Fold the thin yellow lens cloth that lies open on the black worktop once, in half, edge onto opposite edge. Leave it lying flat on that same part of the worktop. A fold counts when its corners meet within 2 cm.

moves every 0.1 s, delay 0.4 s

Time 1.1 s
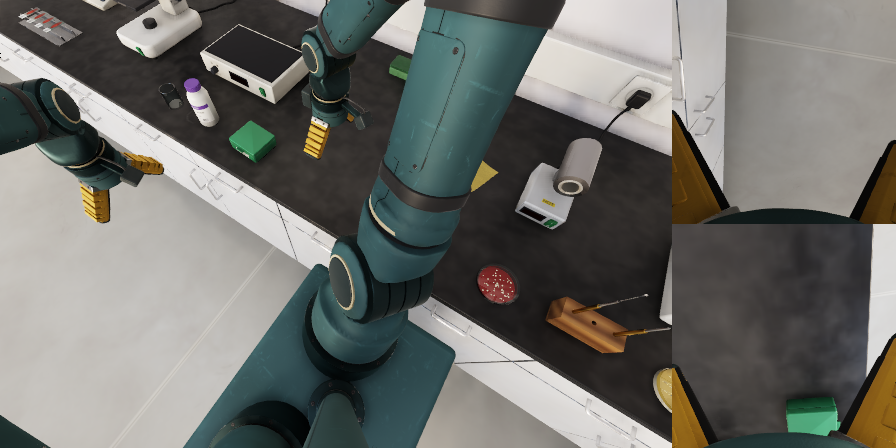C564 R498622364500600500444500417087e529512315 L404618326500600500445500417087e428528256

hold
R505499499500505500500
R512498498500513500500
R520497497500521500500
R527497497500527500500
R530497496500530500500
R531496496500532500500
R530496496500532500500
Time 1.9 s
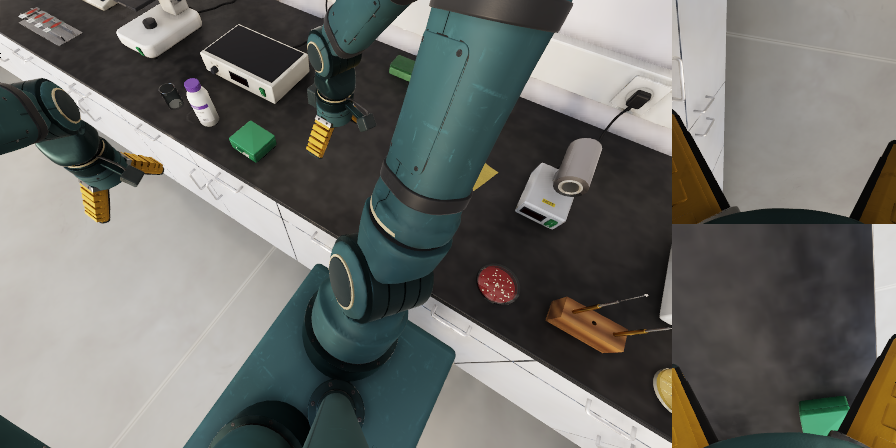C564 R501622364500600500434500425087e530512314 L404618326500600500445500417087e429528256

R531496496500532500500
R530496496500531500500
R531496496499532500500
R531496496499532499500
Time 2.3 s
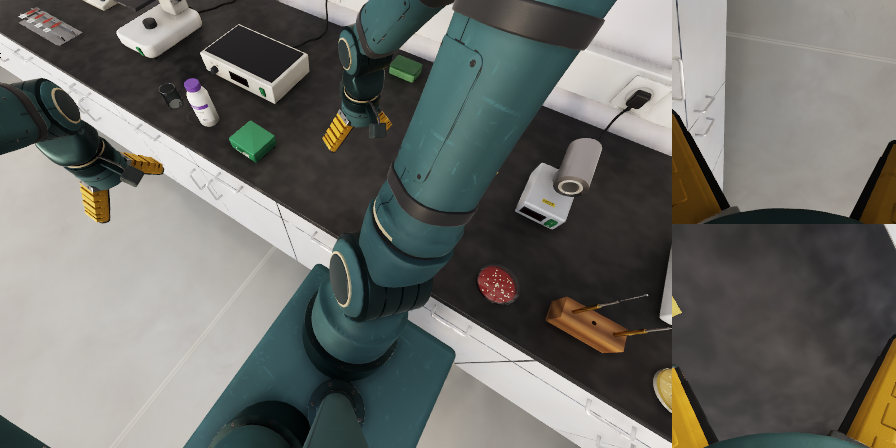C564 R514620362500600500408500460087e533510308 L404618326500600500445500417087e428528256

R531496496500532499500
R531496496500532500500
R530496496500531500500
R529496497500531500500
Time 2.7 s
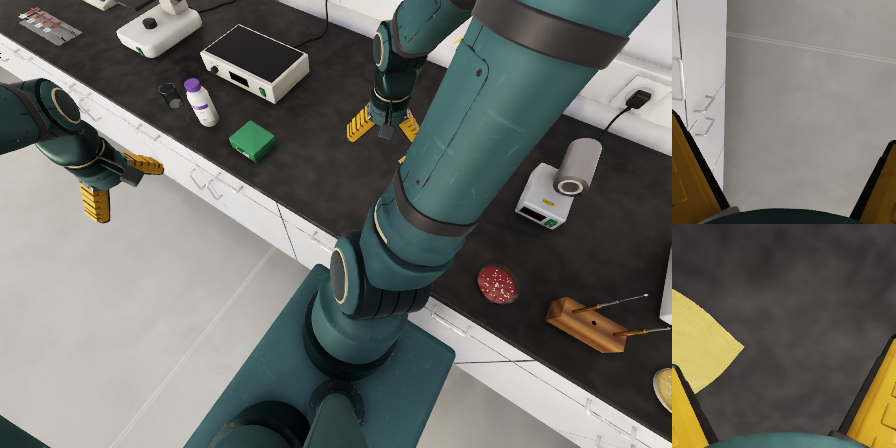C564 R527619360499600500400499506087e535509303 L404618326500600500445500417087e428528256

R528497497500529500500
R526497496500527499500
R522497497500523499500
R514498498500515500500
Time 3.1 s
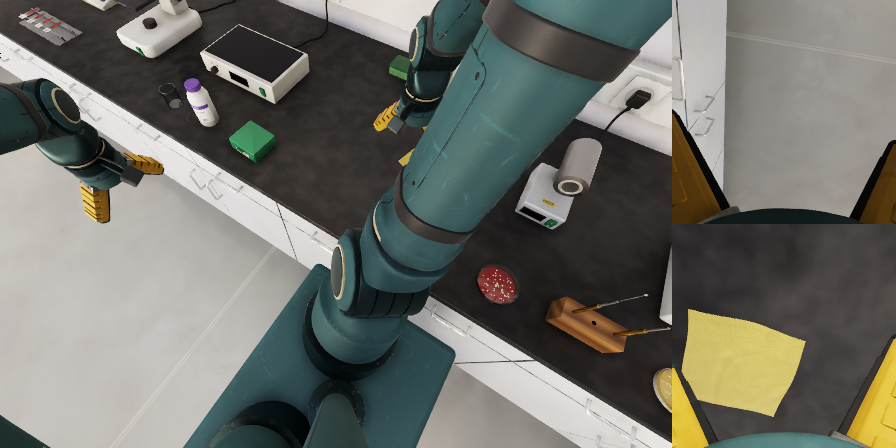C564 R540617358500600500414500550087e536508299 L404618326500600500445500417087e428528256

R506499499500506500500
R501500500
hold
R500500500500500500460
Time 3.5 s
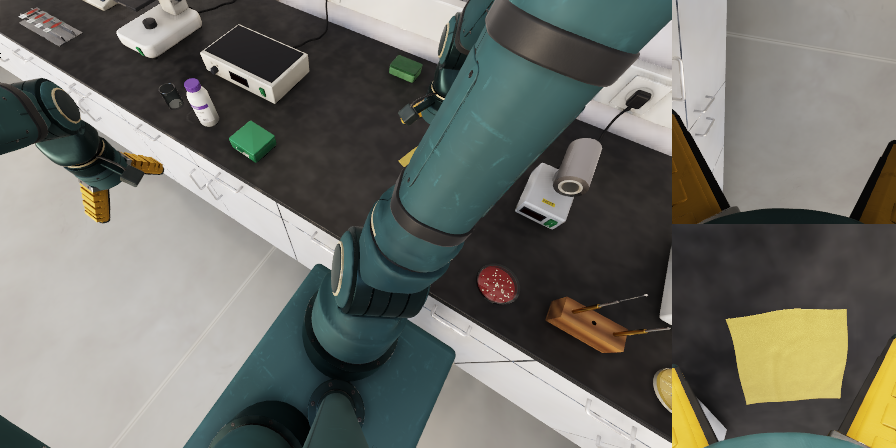C564 R550615357500600500438500578087e535508298 L404618326500600500445500417087e428528256

R506506499500500500460
R515514498500500500460
R525524496
R533533495500501500460
R536538495500501500476
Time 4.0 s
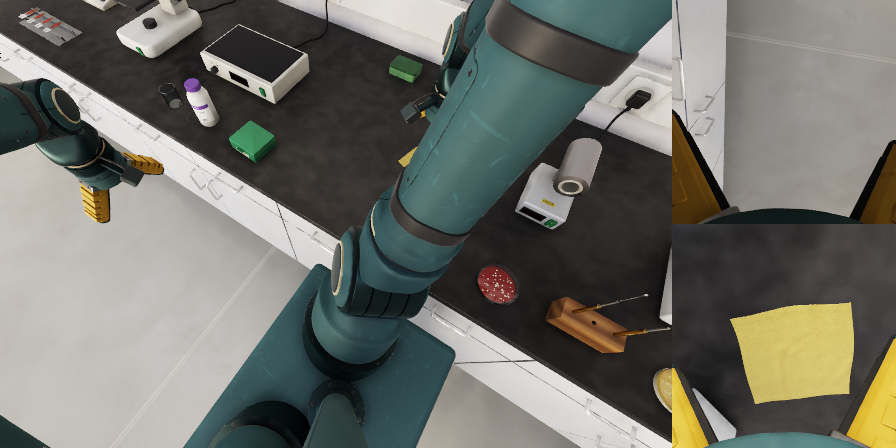C564 R551615357500600500440500580087e535508298 L404618326500600500445500417087e428528256

R536540495
R533542495500501499500
R529544495
R523545496
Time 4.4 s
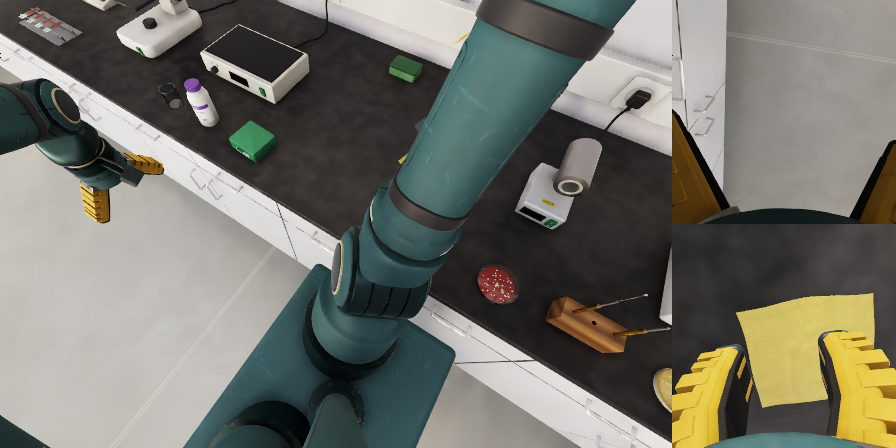C564 R560625356499600500440500580039e537511307 L404618326500600500445500417087e428528256

R517545497501501500500e525531530
R511541499e525529522
R506534499e521524515
R502526500e516519511
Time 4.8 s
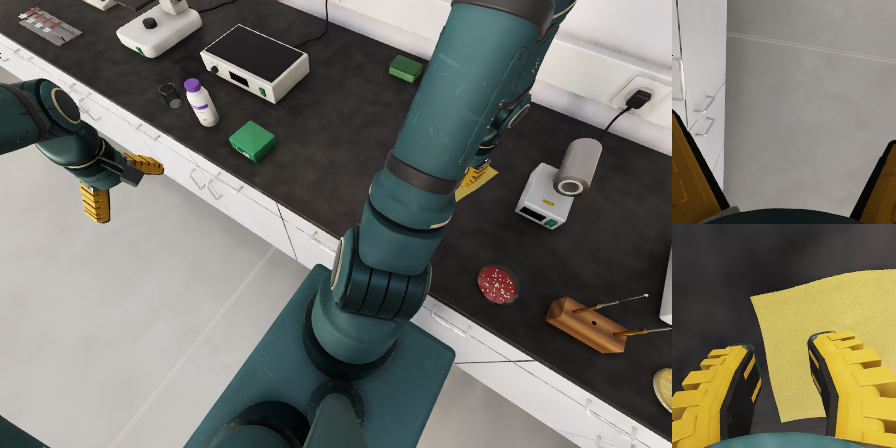C564 R574643353500600500441500581032e540521327 L404618326500600500444500417087e429528256

R500520500e512514507
R499512500e508509504
Re503503501
R500502500
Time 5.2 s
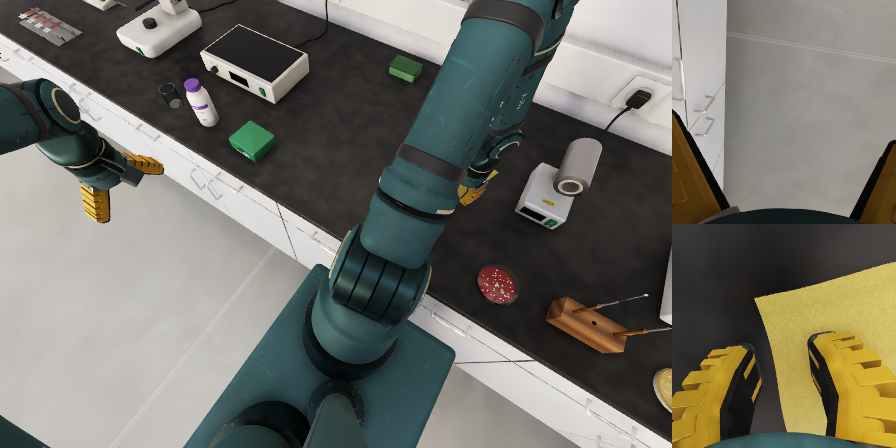C564 R579660353500600500442500582032e549534338 L404618326500600500444500417087e428528256

hold
R500501499499500500468
hold
hold
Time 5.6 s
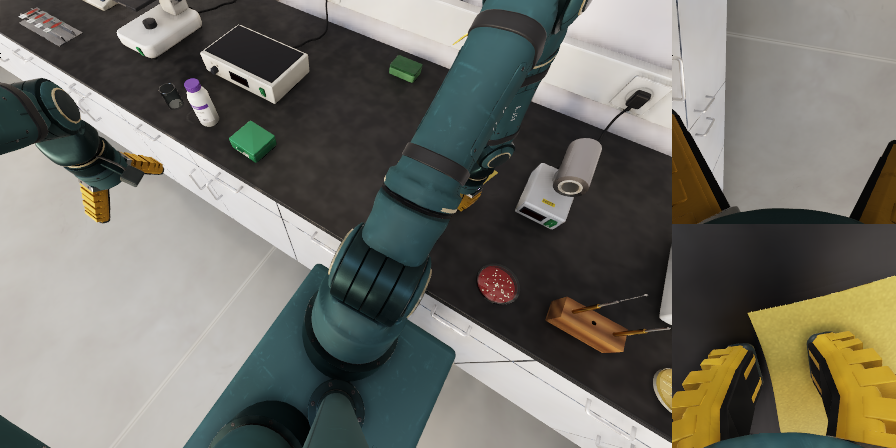C564 R579665353500600501442499581031e553537340 L404618326500600500445500417087e429528256

hold
hold
R500501501
hold
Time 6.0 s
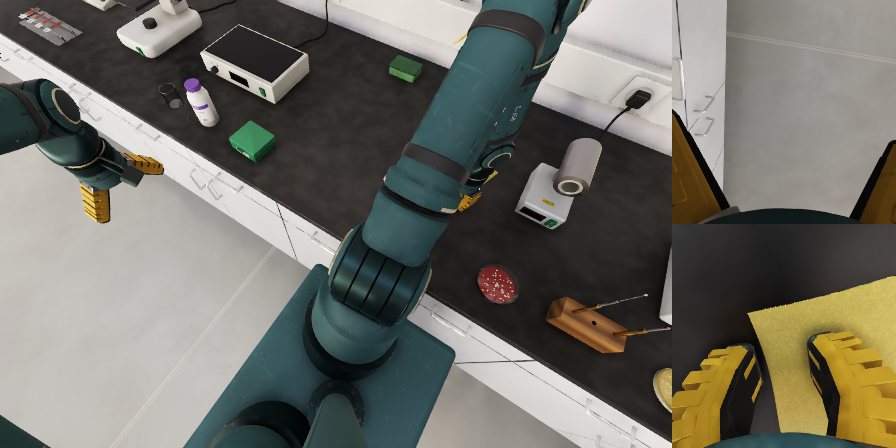C564 R580665353500600500442500581031e553537340 L404618326500600500445500417087e429528256

R498498501499500498500
R497493503498500495500
R494488507496500492500
R491485511495501490500e462493512
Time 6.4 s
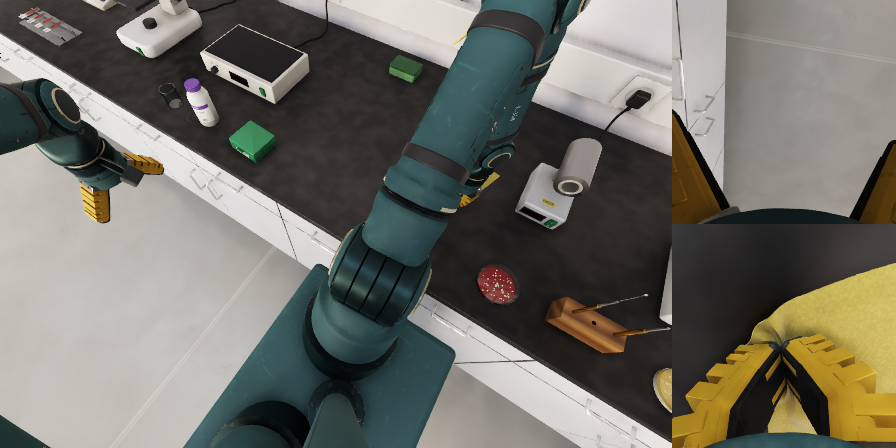C564 R580666353500600500442500582000e553538340 L404618326500600500445500417087e429528256

R489483514495501489500e457494511
R488482517495501489500e454496511
R487483518495501490500e456498509
R492490512
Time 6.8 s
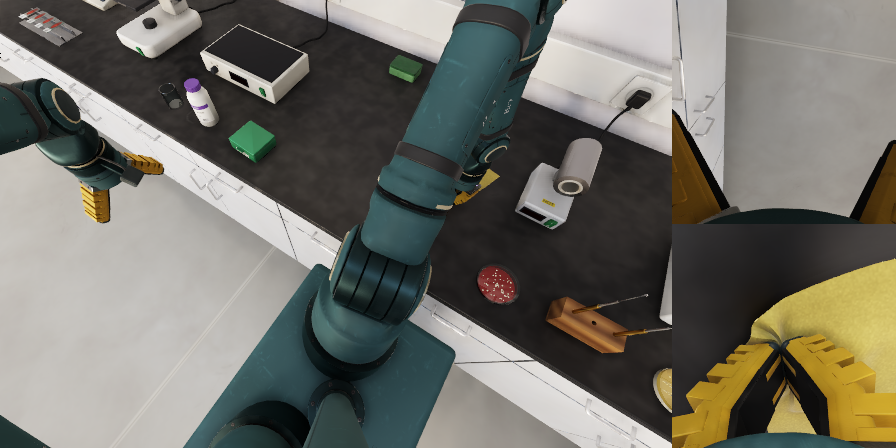C564 R578663354506600497442506581000e546536343 L404618326500600500445500417087e428528256

R497497504
R501500499499500499500
hold
hold
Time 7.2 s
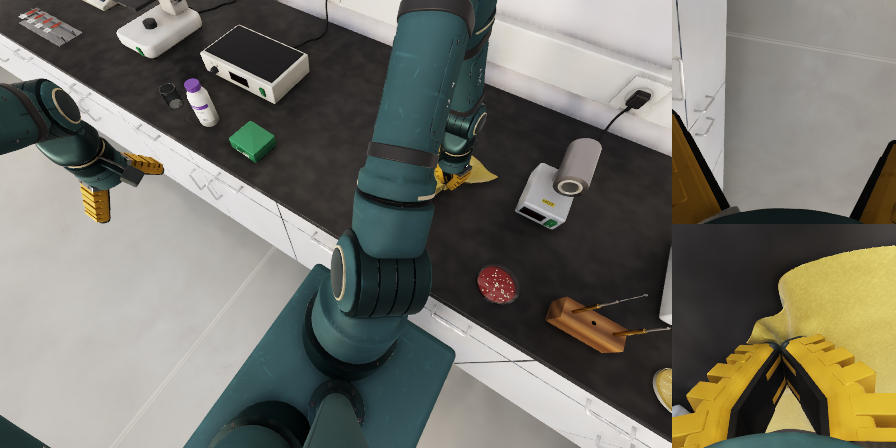C564 R574656360521597490445520581000e528534346 L404618326500600500445500417087e429528256

R500500500
hold
hold
hold
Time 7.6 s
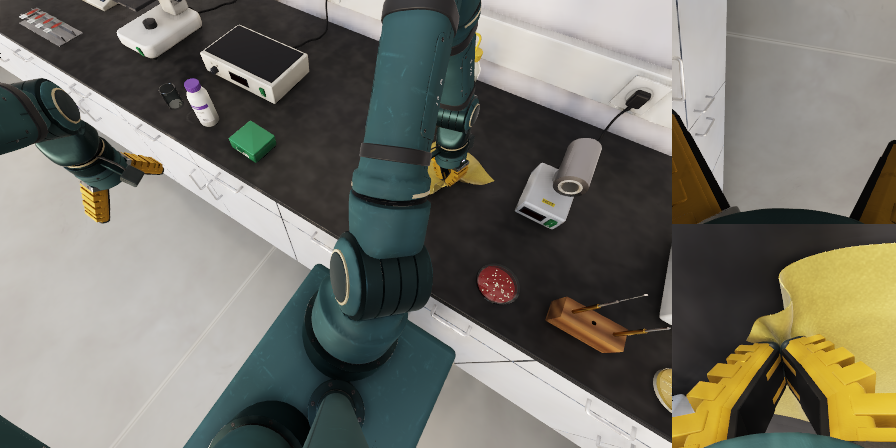C564 R573655361523597488446523581000e525534347 L404618326500600500445500417087e428528256

hold
hold
hold
hold
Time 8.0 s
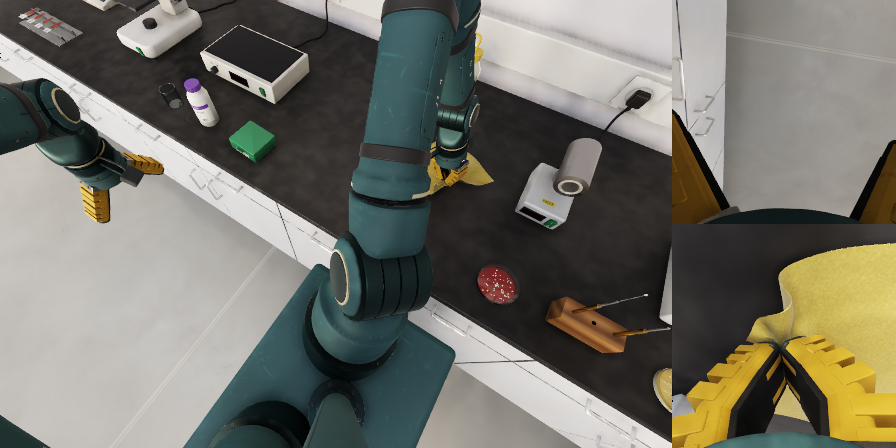C564 R573655361523597488446523581000e525534347 L404618326500600500445500417087e428528256

hold
hold
hold
hold
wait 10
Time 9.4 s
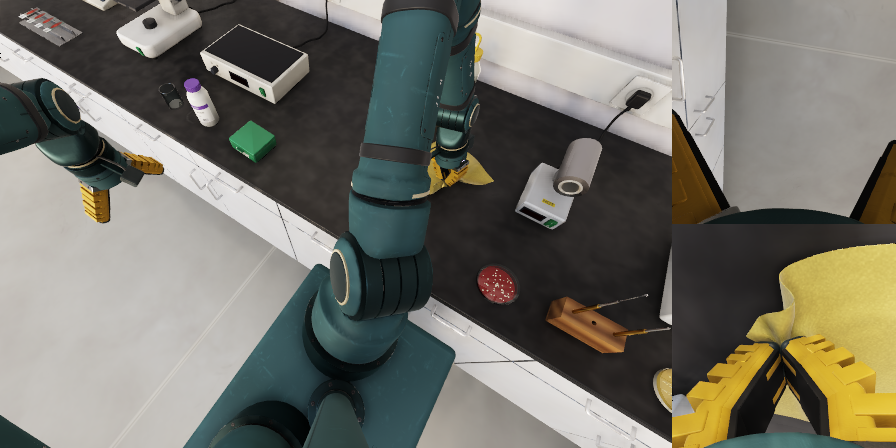C564 R573655361523597488446523581000e525534347 L404618326500600500445500417087e428528256

R499500502
R494496508498501497500
R488491515496501493500
R481491522495501489500
R477495526494502487500
R476504527492503487500
R477513525491503488500
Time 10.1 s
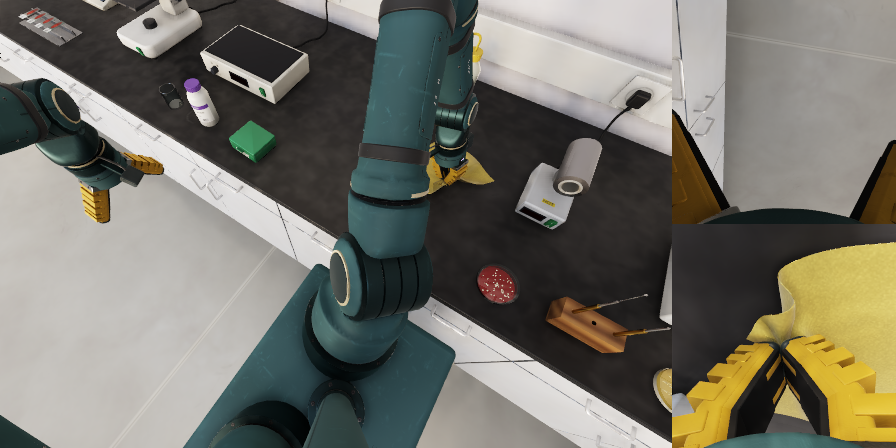C564 R572654363524596487447524581000e522534348 L404618326500600500445500417087e428528256

R481519520494502492500
R485521516497501496500
R492518511499501498500
R495514508499500499500
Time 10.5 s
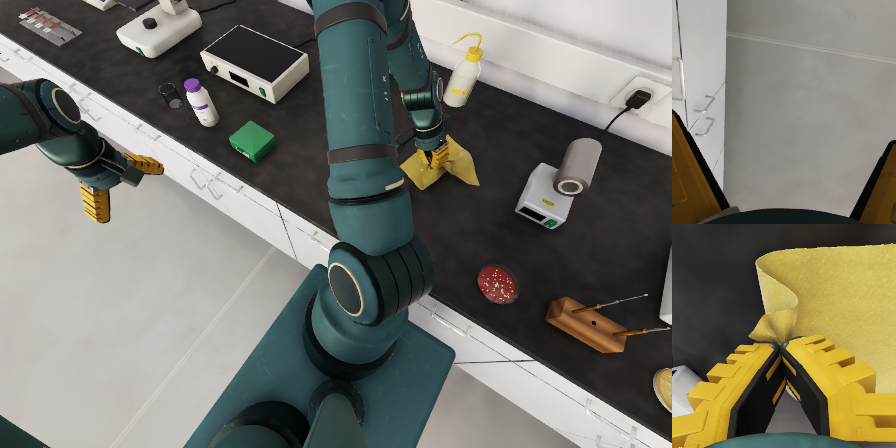C564 R563652373539589478454540580000e500543354 L404618326500600500445500417087e429528256

R497508505
hold
hold
hold
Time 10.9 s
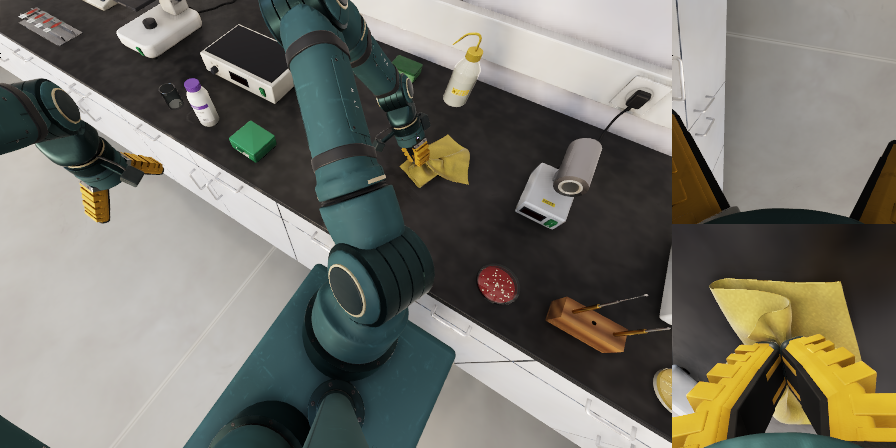C564 R557660380546584471460548578000e490556359 L404618326500600500445500417087e428528256

hold
hold
hold
hold
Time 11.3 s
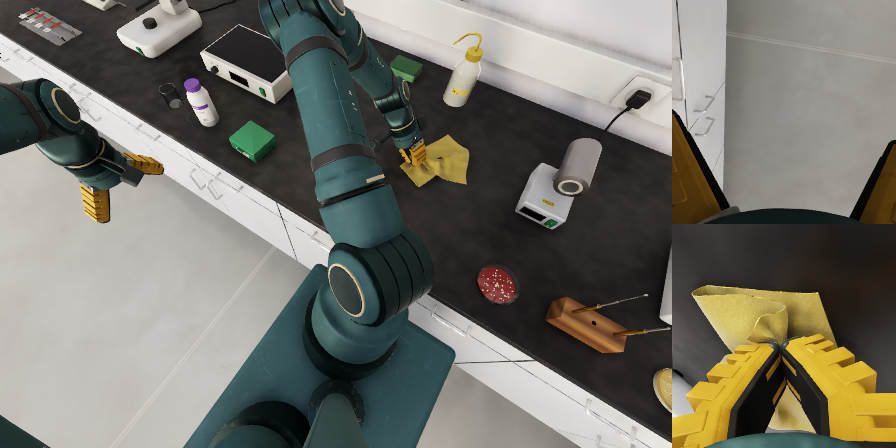C564 R556662381546584471460549578000e490558360 L404618326500600500445500417087e428528256

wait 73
R499499500500500500540
R498497501500500500540
R497495502500500500540
R496493503500500500540
R494489504500500500540
R493485504500500500538
R494477500
